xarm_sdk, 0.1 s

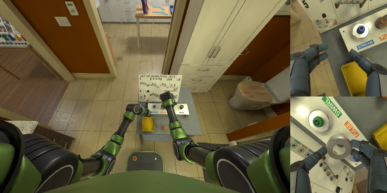R 571 -186 139, 3 3 -100, -77 63 0, 48, tips 0 -33 144, 12 33 146, -12 32 146. L 519 5 152, 59 -10 -80, -43 -88 -21, 45, tips 0 32 145, 12 -31 146, -12 -31 146. Base. Camera 104 1 1005, 54 1 -84, 1 -100 0
right.set_servo_cartesian([571.1, -185.8, 139.4, -179.8, 2.7, -129.4])
right.set_gripper_position(325)
right.move_thumb(0.0, -32.8, 144.1)
right.move_index(11.5, 32.8, 146.0)
right.move_middle(-11.5, 32.1, 146.3)
left.set_servo_cartesian([519.2, 5.0, 151.7, -165.5, -33.8, -34.4])
left.set_gripper_position(306)
left.move_thumb(0.0, 31.8, 145.5)
left.move_index(11.5, -30.7, 146.5)
left.move_middle(-11.5, -30.7, 146.5)
base.move(0.0, 0.0, 0.0)

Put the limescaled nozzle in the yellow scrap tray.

right.set_servo_cartesian([565.8, -217.5, 170.5, -173.8, 8.3, -135.6])
right.set_gripper_position(225)
right.move_thumb(0.0, -1.2, 133.3)
right.move_index(11.5, 7.2, 139.3)
right.move_middle(-11.5, 8.2, 139.8)
left.set_servo_cartesian([521.7, -2.2, 150.6, -165.3, -34.0, -35.0])
left.set_gripper_position(307)
left.move_thumb(0.0, 31.8, 145.4)
left.move_index(11.5, -31.1, 146.5)
left.move_middle(-11.5, -31.1, 146.5)
base.move(-0.2, 0.1, 0.0)
